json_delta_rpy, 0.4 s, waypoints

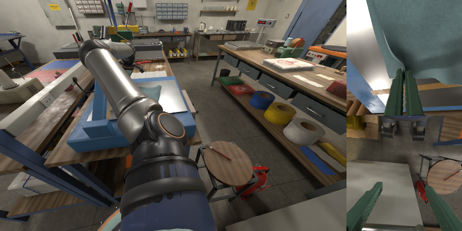R 346 26 1166, 0 0 -100, 0 100 0, 80. L -117 791 992, -26 19 -94, -22 -97 -14, 3. Camera 54 82 1351, 13 73 -67, 99 -17 0

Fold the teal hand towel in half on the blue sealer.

{"right": {"position": {"x": 0.1, "y": 0.3, "z": -0.2}}, "left": {"position": {"x": -7.0, "y": 9.1, "z": -1.7}, "rotation": {"roll": 9.7, "pitch": -2.6, "yaw": -0.3}, "grip": 0.00}}
